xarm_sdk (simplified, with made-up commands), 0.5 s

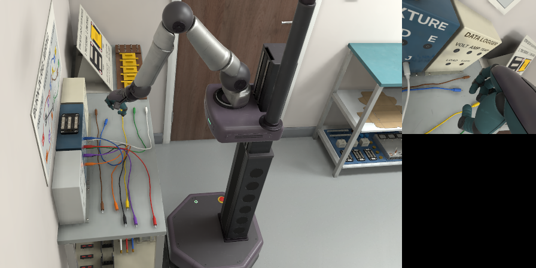R 503 -124 155, 0 -13 -99, 72 -69 9, 11, tips 17 29 106, 18 66 107, 6 43 74, -10 40 66, -21 39 59. Base. Camera 494 1208 1295, -20 -70 -68, -98 17 11
arm.set_servo_cartesian([503.2, -124.5, 155.2, 174.5, 5.3, 45.6])
arm.set_gripper_position(97)
arm.move_thumb(17.3, 28.5, 106.0)
arm.move_index(17.6, 65.5, 107.5)
arm.move_middle(6.0, 43.3, 73.6)
arm.move_ring(-9.8, 40.1, 65.7)
arm.move_little(-21.0, 39.4, 59.3)
base.move(0.0, 0.0, 0.0)

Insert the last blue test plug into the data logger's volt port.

arm.set_servo_cartesian([522.6, -189.3, 126.5, 173.3, 20.3, 65.1])
arm.set_gripper_position(102)
arm.move_thumb(16.5, 27.9, 106.0)
arm.move_index(17.2, 65.5, 107.3)
arm.move_middle(5.8, 43.5, 73.8)
arm.move_ring(-9.8, 40.2, 65.8)
arm.move_little(-21.6, 39.3, 59.3)
